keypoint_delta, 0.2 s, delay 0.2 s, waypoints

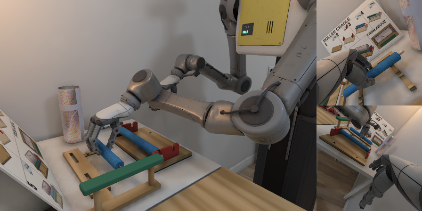R 35 270 894, -8 100 -6, -81 -10 -57, 104, tips 9 -10 133, 25 112 135, 7 113 135, -11 113 131. L -168 294 553, -17 98 -12, 79 21 57, 22, tips 15 -31 134, 25 -69 136, 7 -70 135, -12 -68 132. Base. Camera 351, 0 28 96, 100 -1 0

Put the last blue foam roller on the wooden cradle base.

R500500500 L512470512491496492515503509t503472490i498516495m499507497r500506498 B501500500
